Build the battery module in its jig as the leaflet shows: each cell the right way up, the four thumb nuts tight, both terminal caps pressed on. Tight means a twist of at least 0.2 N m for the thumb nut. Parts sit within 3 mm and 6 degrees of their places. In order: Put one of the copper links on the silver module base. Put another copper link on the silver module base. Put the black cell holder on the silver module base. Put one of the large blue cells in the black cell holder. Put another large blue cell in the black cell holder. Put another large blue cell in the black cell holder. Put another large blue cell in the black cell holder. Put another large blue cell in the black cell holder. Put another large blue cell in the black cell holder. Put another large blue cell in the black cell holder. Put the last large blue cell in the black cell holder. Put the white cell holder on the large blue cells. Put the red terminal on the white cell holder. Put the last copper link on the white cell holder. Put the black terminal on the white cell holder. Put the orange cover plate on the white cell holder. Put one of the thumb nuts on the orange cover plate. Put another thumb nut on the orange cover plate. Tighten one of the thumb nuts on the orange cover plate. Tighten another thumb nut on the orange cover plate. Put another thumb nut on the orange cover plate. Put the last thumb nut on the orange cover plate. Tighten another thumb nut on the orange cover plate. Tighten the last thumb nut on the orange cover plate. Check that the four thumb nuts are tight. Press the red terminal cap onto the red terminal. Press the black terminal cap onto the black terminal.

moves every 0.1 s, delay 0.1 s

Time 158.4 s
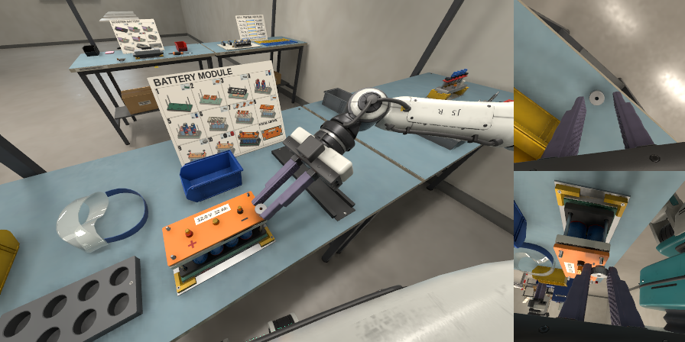C545 R503572293430555455556504417023e617530290 L313597264500600499401501517041e367525215

R501503500
R500504500
R500505500
R500505500
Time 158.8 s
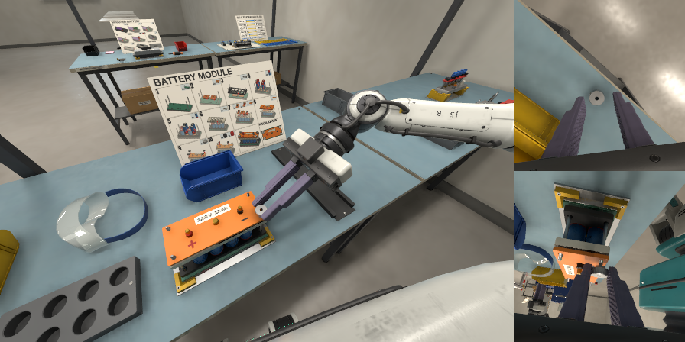C545 R504573293430555455556504417023e617530290 L313597264500600499401501517041e367525215

hold
hold
hold
R500500501500501499514
hold
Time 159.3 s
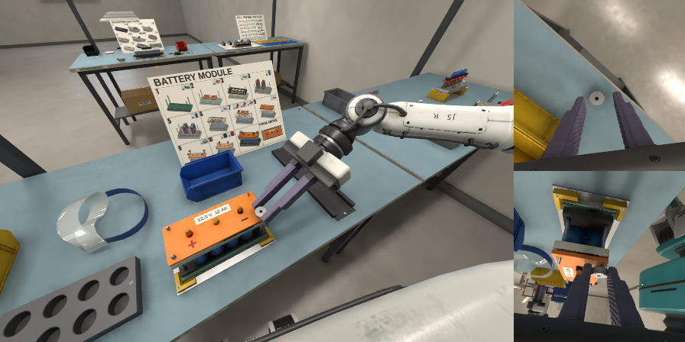C545 R503575293430555455556504417023e617531291 L313597264501600500401501517041e367525215

R501500501500500500500
hold
hold
hold
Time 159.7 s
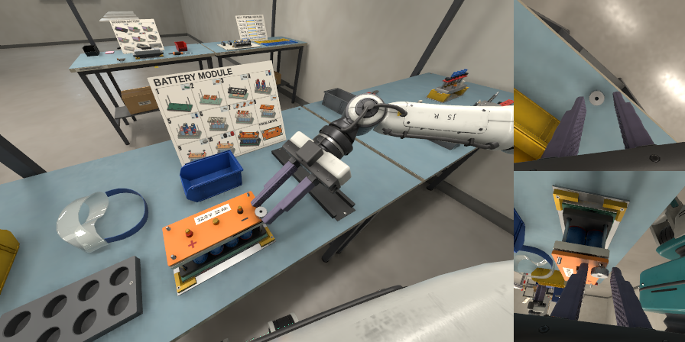C545 R504575293430555455556504417038e617530290 L313597264501600499401501517041e368525215

R499498500
R499490499
R499483499502499500500
R499486500508495498500
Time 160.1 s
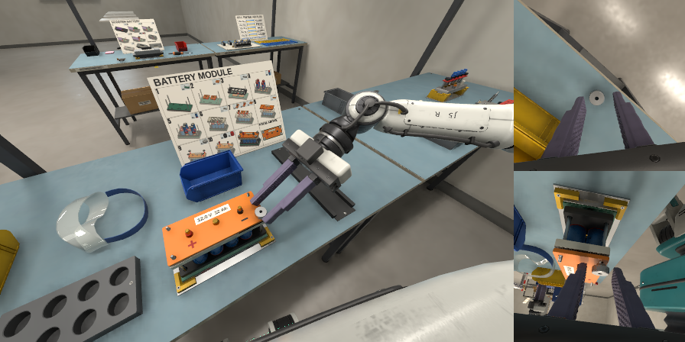C545 R503573293430555455556504417037e617530290 L313597264500600499401501517041e367525215

R499492500514492496500
R500498500517490496500
R500501500517488495500e489485509
R500502499516487495500
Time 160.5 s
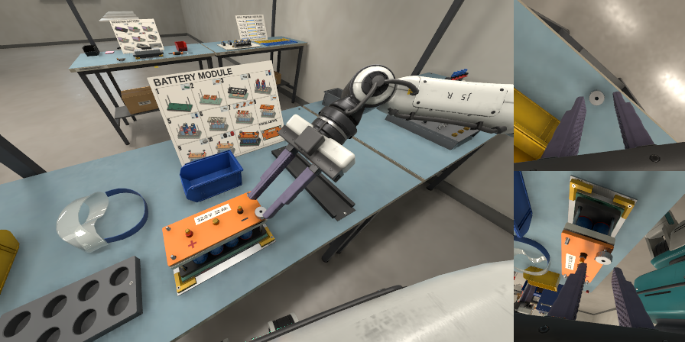C545 R503569293437566459565516425037e615526293 L313597264500600499401501517041e368525215

R499502500516487495500
R500501500516486494500
R500500501515486493500
R500501501514486493500
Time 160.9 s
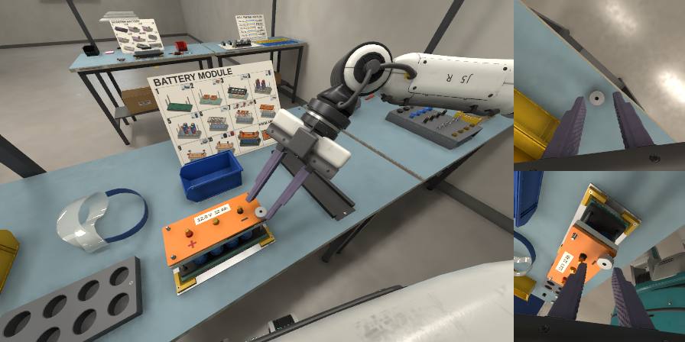C545 R503569293449578465578525443037e608519297 L313597264500600499401501517041e367525215

R501501501514485493500
R501500501513484493500
R501500500512484493500e479483507
R500500500512484492500
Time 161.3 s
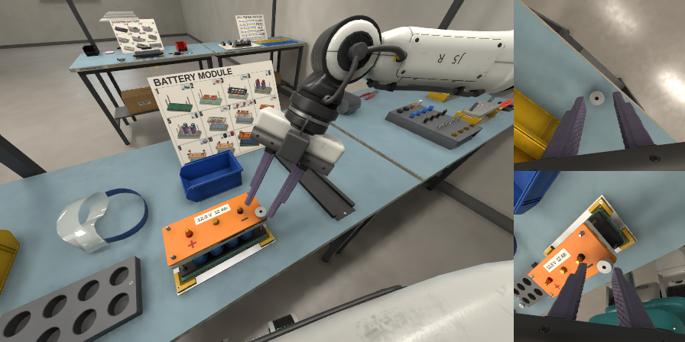C545 R503569294465590473591526468037e599513302 L313597264500600499401501517041e367525215

R501501500511484491500
R501500500510484491500
R501499501510483491500
R501499500509483490500
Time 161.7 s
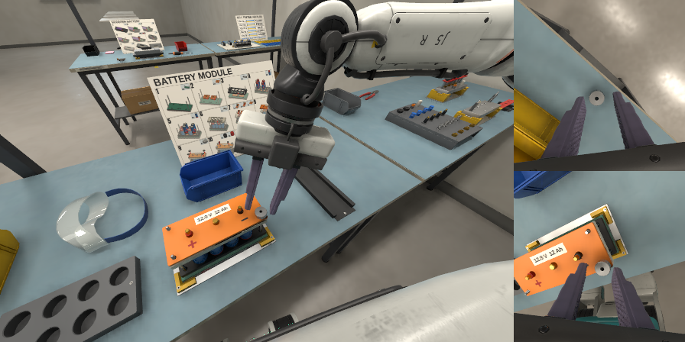C545 R503569294483597483598517496037e589506305 L313597264500600499401501517041e367525215

R500500500508484490500
R500502501506487492500
R501504501504492495500e487493500
R501504501502496498500
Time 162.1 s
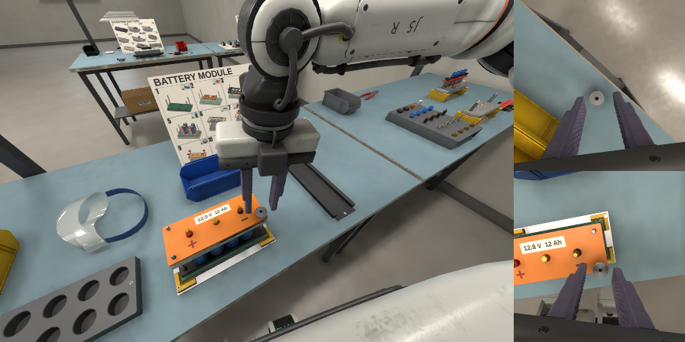C545 R503569294501600495597500524037e578502307 L313597264500600499401501517041e368525215

R501502500500499499500
hold
R500500500
L501501500
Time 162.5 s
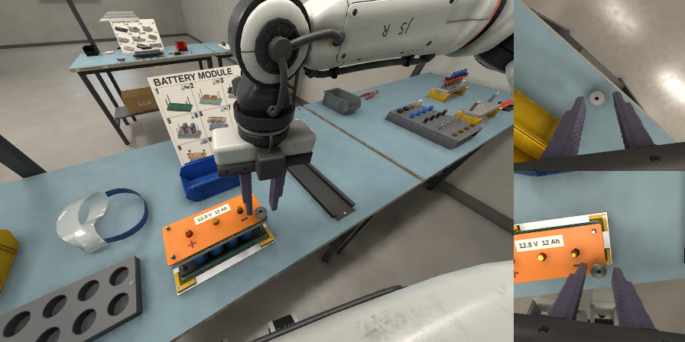C545 R503570294504600496596497527037e576501307 L313597264500600499401501517041e367525215

L502506501
L504512502
L504516502
L503515502
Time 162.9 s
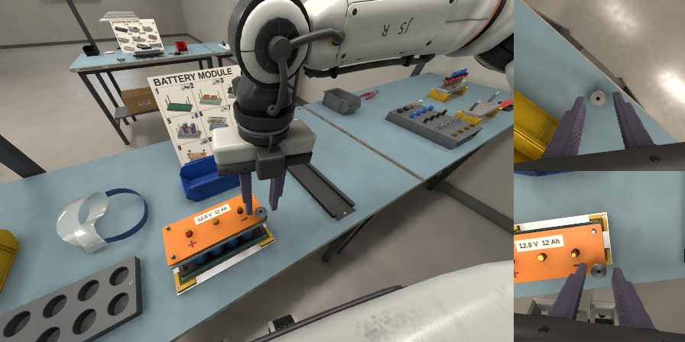C545 R503569294504600496596497527037e576501307 L313599265500600499401501517041e367526214

L501511501
L500506501500500500473
L500503501
hold
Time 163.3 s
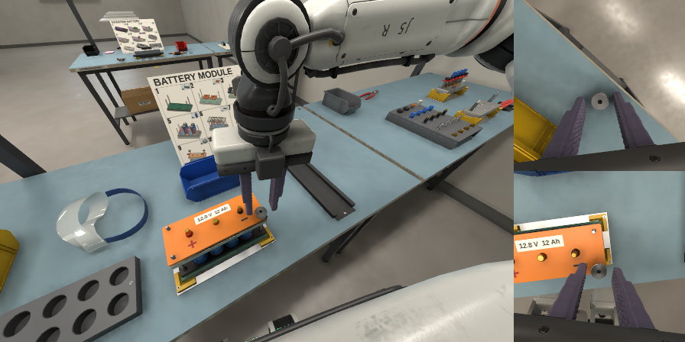C545 R503569294504600496596497527037e576501307 L314605265501600499401501517041e367527215

hold
hold
hold
L500498500
L500489500
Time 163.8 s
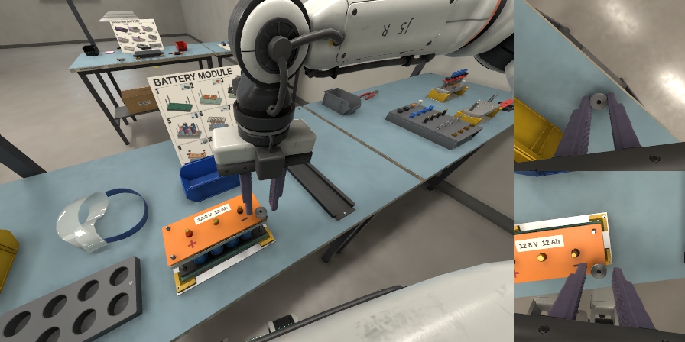C545 R503569294504600496596497527037e576501307 L314605265501600499401501517024e367527215

L500478501
L504464501500499500500
L510455502500496500500
L522460503499491500500
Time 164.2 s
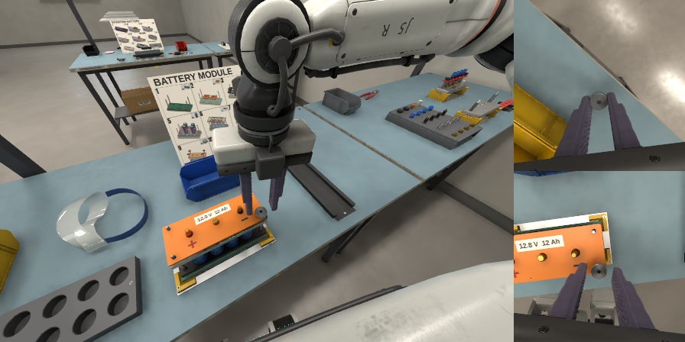C545 R503570294504600496596497527037e576501307 L315595266501600500401501516024e367525214

L535470504499485500500
L545482505499481500500
L550492504500478499500
L553495504500477499500e500502483
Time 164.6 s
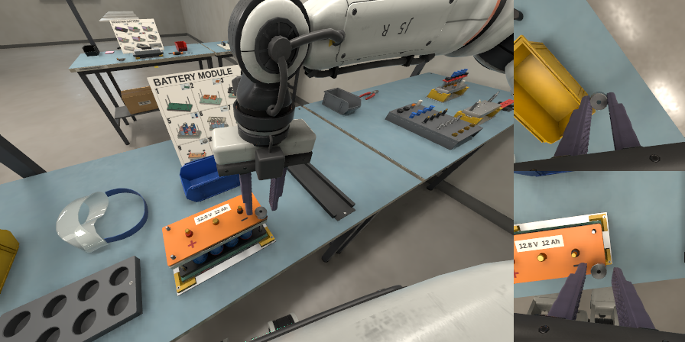C545 R503569295504600496596497527037e576501307 L330581267499600499400499496024e367522206

L554495504500477498500e500501489
L555496505500477498500e500501495
L555498507500477498500e500499500
L555497507500478499500e501494503
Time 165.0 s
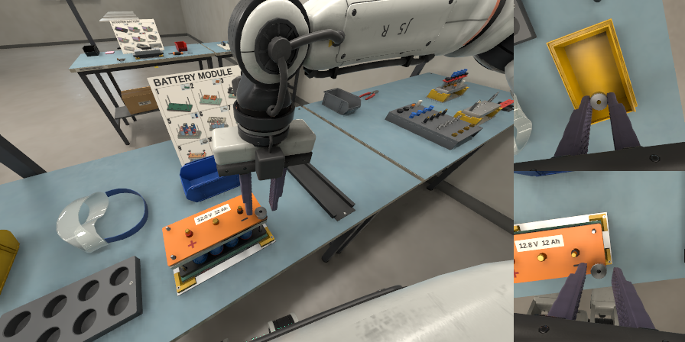C545 R503570294504600496596497527037e576501307 L354579269499600500408499462024e367523200

L556496507500478499500
L556494506500477499500
L555494506500477498500
L554496506500477498500
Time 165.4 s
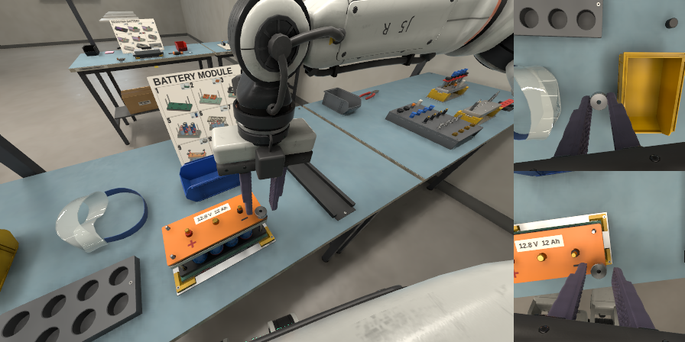C545 R503569294504600496596497527037e576500307 L379577273499600500426499433024e368520203

L554497507499477498500
L555496507500478498500e507479524
L556495506500478499500
L556495507500477499500
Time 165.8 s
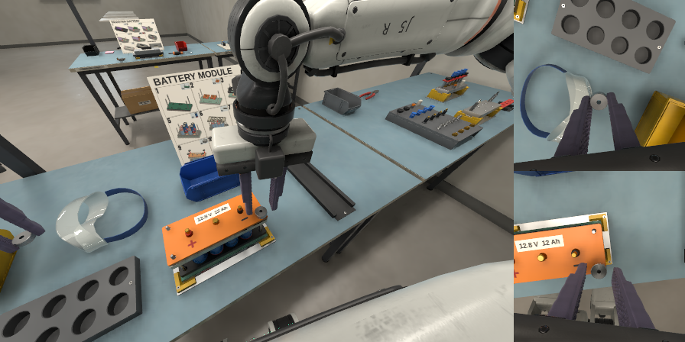C545 R503569294504600496596497527037e576500307 L404575276500600500453500412024e370513211

L555496508500477499500
L554495508500477498500
L554493507500477498500e522474531
L554494506500478499500e527472532
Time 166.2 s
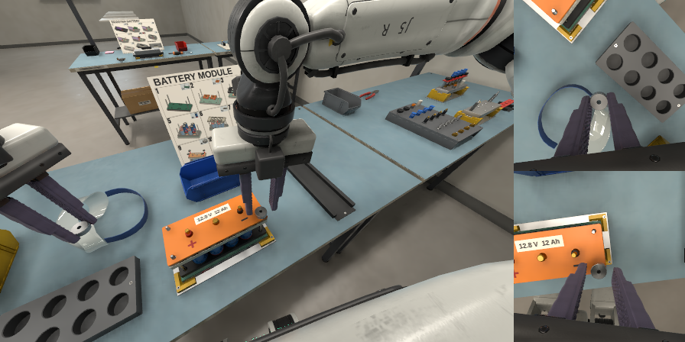C545 R503569294504600496596497527037e576501307 L428572281499600501487500401024e376503225

L555496506500478499500e531474532
L555499507500478498500
L550501507500479498500
L533508506500486499500
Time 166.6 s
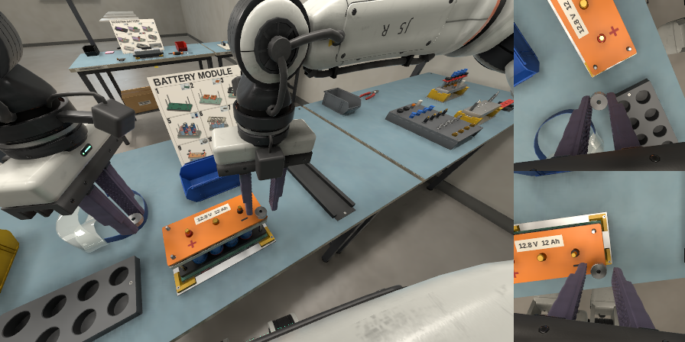C545 R503569294504600496596497527037e576501307 L452570284499600500521501402024e390491240

L516514504500493499500
L506511502
hold
hold
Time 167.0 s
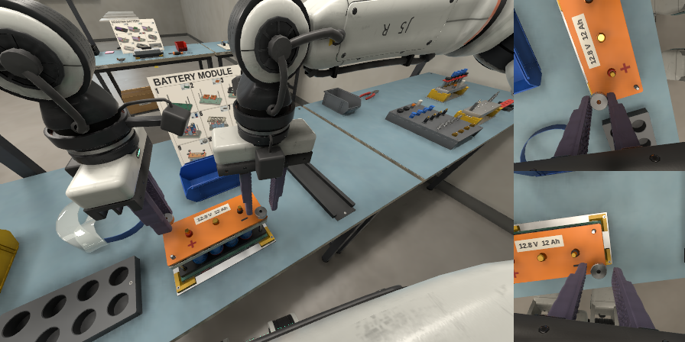C545 R503569294504600496596497527037e576501307 L461574287500600500534500406024e396489246

hold
L496502499
R500501500 L493503498501500499500
R499506499 L495505498
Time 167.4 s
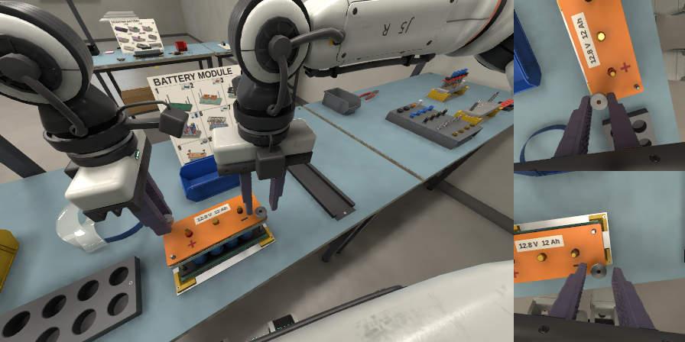C545 R503569294504600496596497527037e576501307 L460575286500600501534500406024e396489246

R499511498 L498507499
R499511498 L500508500
R500508498500500500474 L500507500
R500504499 L499505500
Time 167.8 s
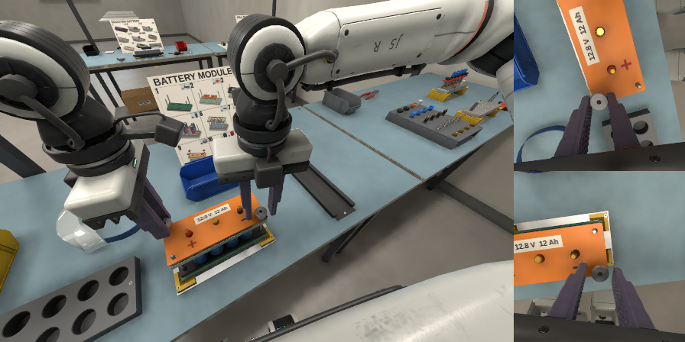C545 R503573294504600496596497527037e575502307 L459577286501600501534501406024e394491245

R500502500
hold
hold
hold
R499500500500503501500 L499500501500503501500
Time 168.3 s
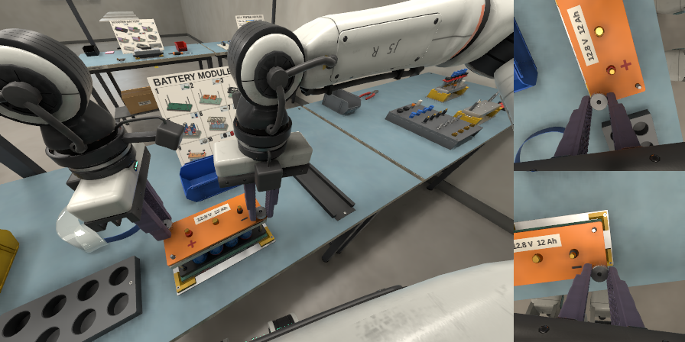C545 R503574294504600496596497527023e575502308 L459578286501600501534500406024e393491245

R499501501500522501500 L499501501500522501500
R499501501500542500500e500489495 L499501501501543501500
R499501501500551500500 L499501500501553500500
R499501501500553501500e501486493 L500501500500555500500
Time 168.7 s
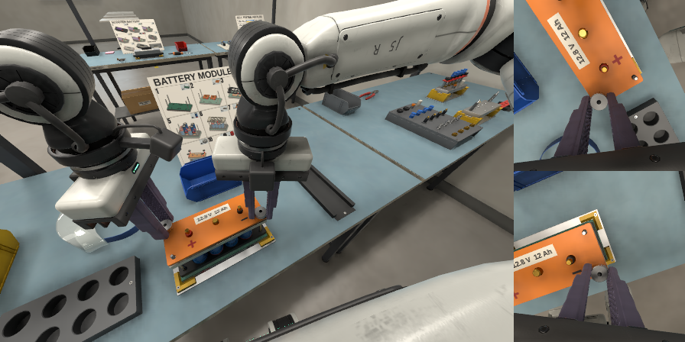C545 R503574293503600495600497495023e575500307 L459579285501600501501501400024e393494247

R500501501500553501500 L500501499500554501500
R500501501500553500500 L499501498500554500500e496510503
R500501501500553500500 L499501498500555500500
R501501501500553500500e498484489 L498501497500555501500
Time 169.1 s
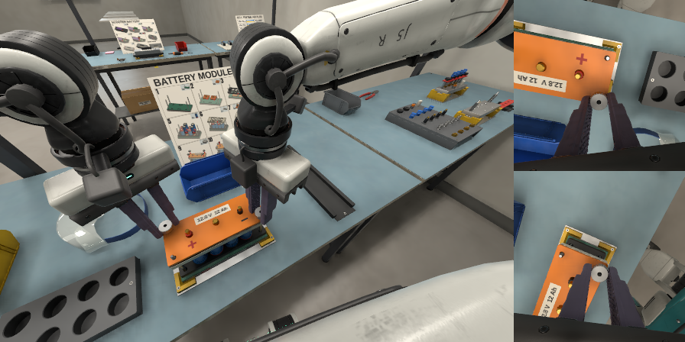C545 R503574293498600495565497424023e575495304 L458579283501600501427502431024e390499249

R501501501500553500500 L498501497499554501500
R501501500500553499500 L497501496499554501500
R501500500500553499500e495483488 L496501496499554501500
R501500499500553499500 L496501496499554502500
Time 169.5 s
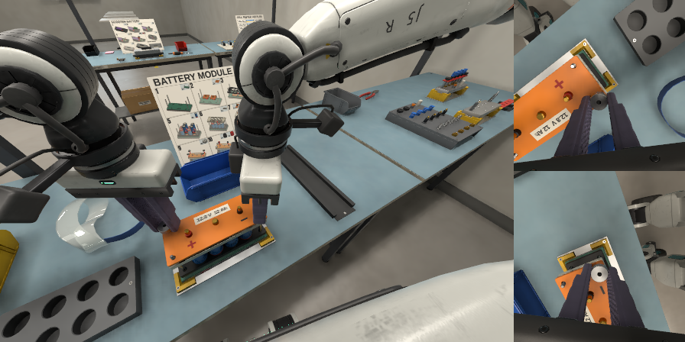C545 R502574292494600498491497400023e574488299 L455579283502600501400502507024e389505251

R502501499500552499500 L495501496500555502500e498508502
R502501498499552499500 L494500497500555502500e498507501
R502501498499553499500 L494501497500554502500e498508502
R502501498499553499500 L493501498500554503500
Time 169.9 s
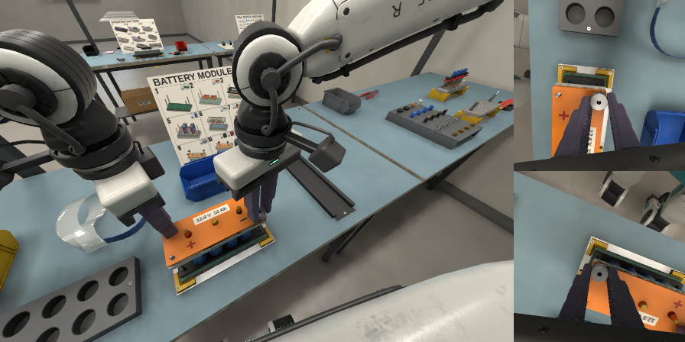C545 R501574292494600502429497429023e572481293 L453579284502600500430501572024e387509252

R502501498499553499500 L493501499500554503500
R502501498499553499500e493488487 L493501499500554503500
R501501498499553499500e497494493 L493501500501554502500
R501500498499553499500e500500499 L493500501501554502500
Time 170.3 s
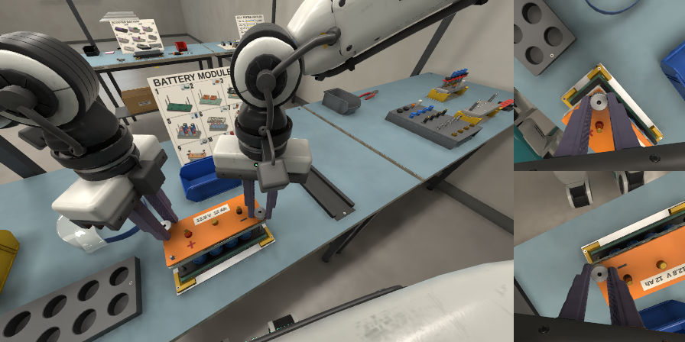C545 R501575293497600506401497512023e569474287 L453579287501600500516500599024e387514254

R501500498499553500500e499498498 L493500502501554502500
R501500498499549500515 L494500503501550502515
R500500499499533499510 L494500503502533502510
R500500499499516499500 L495500503502515502500
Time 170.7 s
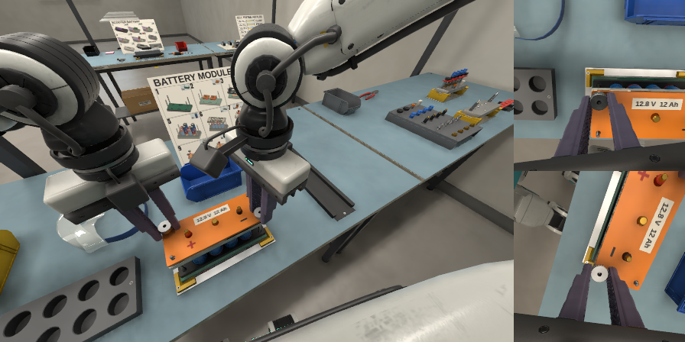C545 R501575294501600506438496579023e567472285 L455579288501600499582500557024e387518255

L495500503501505502500
R500500500500501500500 L499500501
hold
hold
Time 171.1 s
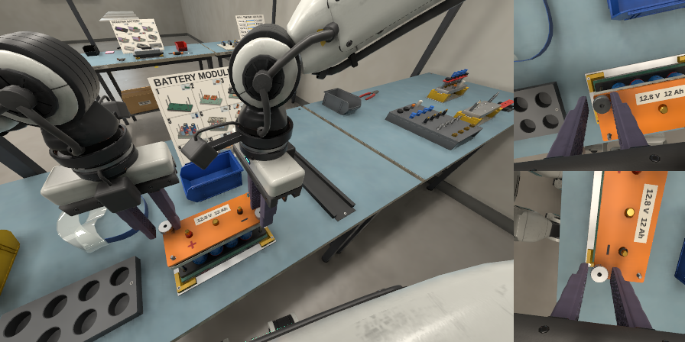C545 R502575294503600505450497587033e567471283 L455579289500600500589500545033e387519255

hold
hold
R500500500500478500500 L500500500500476500500e499494497
R499500500500455500500 L500500499500453500500
R500500500500447500500 L500500500500445500500
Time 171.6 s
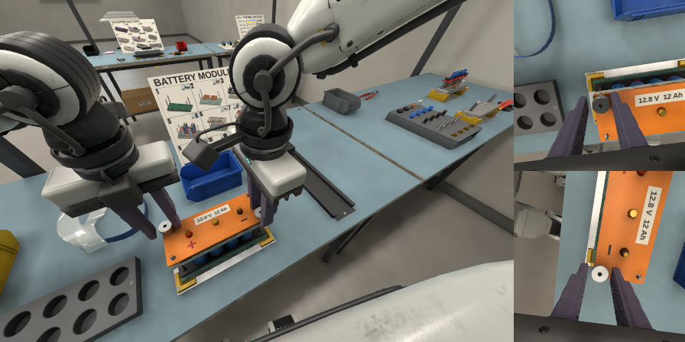C545 R502575294503600505446497584033e568472285 L455579289499600500587500549034e387517255

R500500500500447500500 L500500500500444499500e500490496
R500500500500447500500 L500500500500443499500
R500501500500447500500 L500500499500444500500
R500501500500447500500 L500500500500444500500
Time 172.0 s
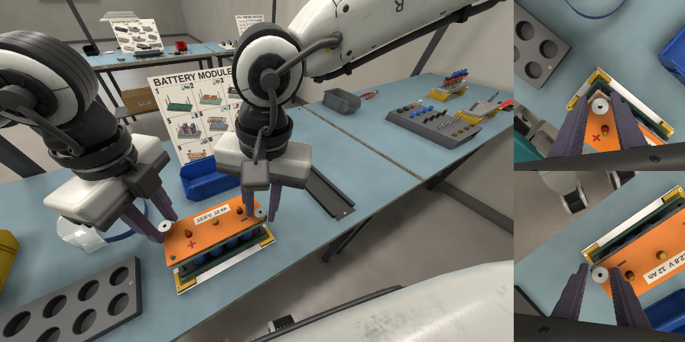C545 R501574293498600505401497510033e572480293 L452579287500600500511500599034e387513253

R500500500500447500500e505515512 L501500500500444500500e502488496
R500500500500447500500 L500500500500444500500
R500500500500447500500 L500500501500444500500
R500500500500447500500e504515510 L500500501500444499500
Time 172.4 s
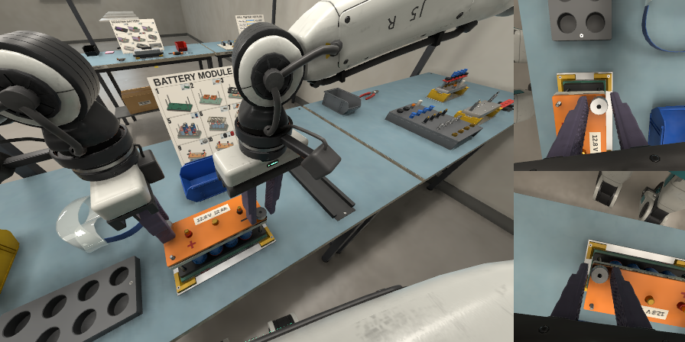C545 R502574292495600502424497435033e574488299 L452579283500600499432500573034e388508252

R500500500500447500500 L500500501500444499500
R500499500500447500500 L500499500500444500500e504486496
R500499500500447500500 L501499500500444500500
R500500500500447500500e502512507 L500499500500444500500
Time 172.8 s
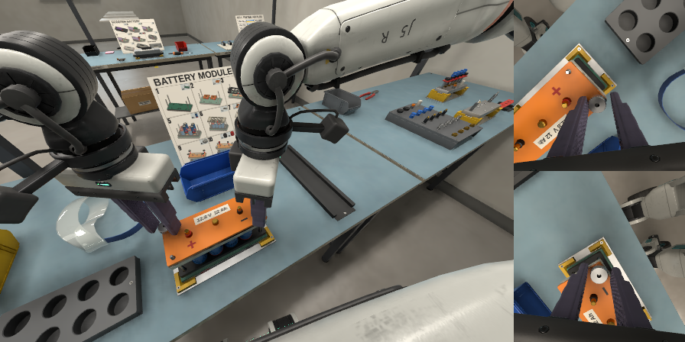C545 R503574292495600498496497400033e576495304 L455579282501600500400501496034e389504251

R500500500500447500500 L499500499500444500500
R500500500500446500500 L499500499500444500500
R501500500500446500500e501512506 L500500500500444500500e506485495
R501500500500447500500 L501499500500444500500
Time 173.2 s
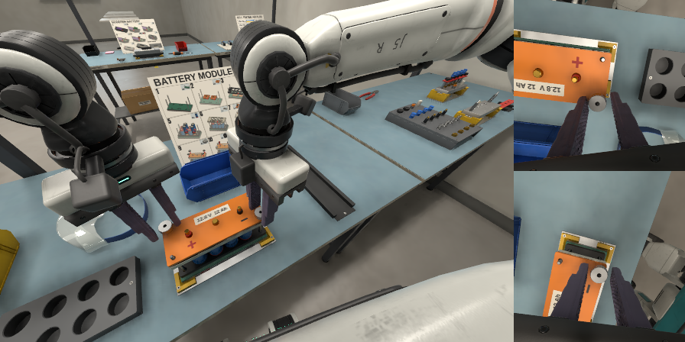C545 R503574293498600495570498429033e576501307 L458579282501600501438501422034e390499249

R500500500500451500479 L500499500500448500479
R500500500500470500500 L500500500500468500500
R499500501500490500500 L500500500500489499500
R500500500
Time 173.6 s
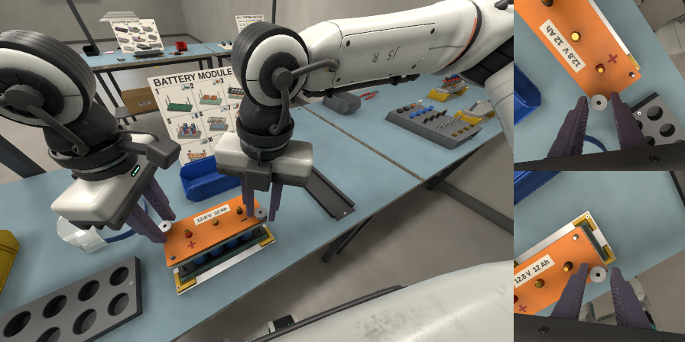C545 R503574293501600495599498487033e576506309 L459579285500600501503501400034e393493247

hold
hold
R501500499500504499500 L500500500500504501500
R501500499500524499500e499491496 L500501500500524501500
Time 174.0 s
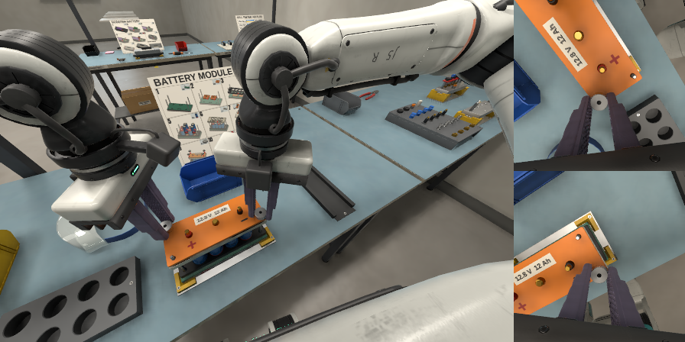C545 R503574294501600495599498488023e576506309 L459579285501600501504501400024e392494246

R501500499500546500500 L500501500500546500500
R500501499500556500500 L500501500500556500500e495512505
R500501499499558500500 L500501499500558500500
R500501499499558500500e499485492 L500501499500559500500
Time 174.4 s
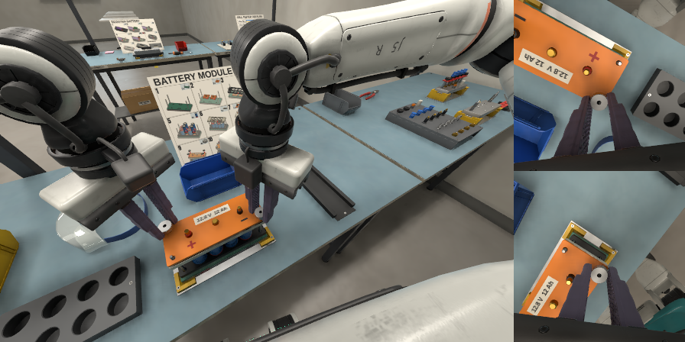C545 R503574293499600495577498436023e576501307 L458579283501600501449501414024e391497248

R500501500500558500500 L499501499500558501500
R500501500500558500500 L499501498500558501500
R500501500500558500500e497484491 L499501498500558501500e497511503
R500501500500558500500 L498501498499558501500
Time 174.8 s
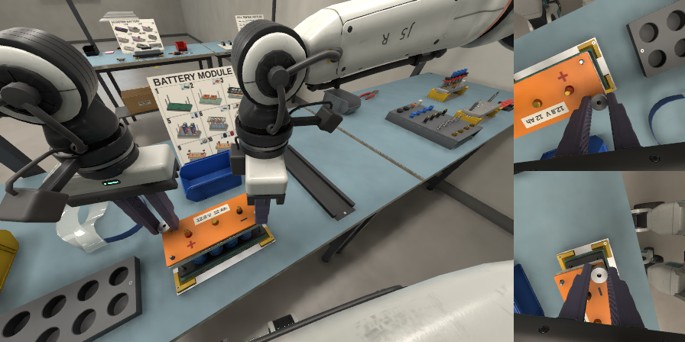C545 R503574292495600498499497400023e576495304 L456578282501600501401501485024e389503251

R500501500500558500500 L497501498499558501500
R500501501500558500500e495482488 L496501498499558501500e497510502
R500501501499558500500 L495501498500558502500
R500501501499557500500 L495501498500558502500
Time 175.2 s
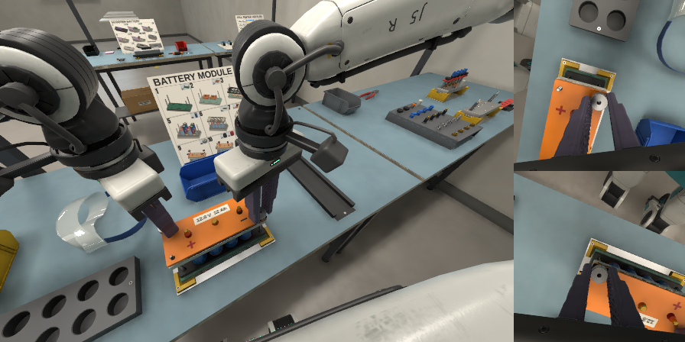C545 R502574292494600502422497438023e574487299 L453579284501600500426501567024e388508252

R500501501500557499500e492480484 L495501499500557502500
R500501501500558499500 L495501499500557502500
R500501501500558499500 L494501500500558502500e499507502
R501501501500558499500 L494501501501558502500
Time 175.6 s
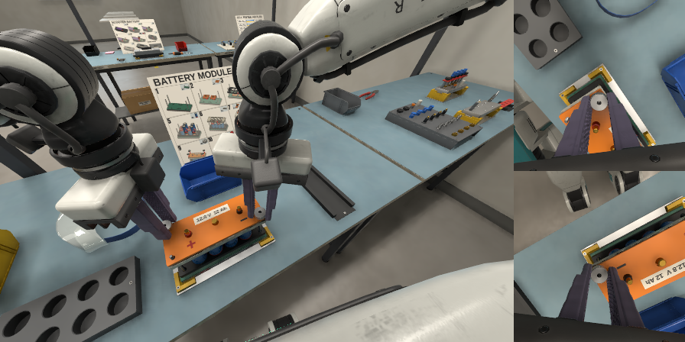C545 R501574293497600505402496520023e572479293 L453579287501600500505500600024e387513254

R501501501500558499500 L494501501501557502500
R501501501500558499500 L494501502501557502500
R502501501500554499515 L495501503501554502514e499507502
R502500501500536498510 L495501503502536501510
